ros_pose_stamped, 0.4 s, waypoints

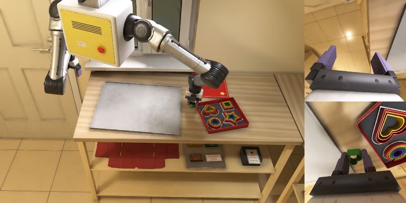R 204 -465 89, 0 0 -100, 13 -99 0, 36. L 111 323 148, 0 0 -100, 0 -100 0, 94. Base. Camera -1067 -747 1319, 66 29 -69, 40 -92 0
right_pose: {position: {x: 0.2044, y: -0.4651, z: 0.0889}, orientation: {x: -0.998, y: -0.067, z: 0.000, w: 0.000}}
right_gripper: {position: 0.0361}
left_pose: {position: {x: 0.1110, y: 0.3234, z: 0.1479}, orientation: {x: 1.000, y: 0.000, z: 0.000, w: 0.000}}
left_gripper: {position: 0.0940}
base: {forward: 0.0000, left: 0.0000, turn_left: 0.000}

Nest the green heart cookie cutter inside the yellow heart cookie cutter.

right_pose: {position: {x: 0.2472, y: -0.5351, z: 0.0872}, orientation: {x: -1.000, y: 0.023, z: 0.000, w: 0.002}}
right_gripper: {position: 0.0335}
left_pose: {position: {x: 0.1112, y: 0.3238, z: 0.1482}, orientation: {x: 1.000, y: 0.000, z: 0.000, w: 0.000}}
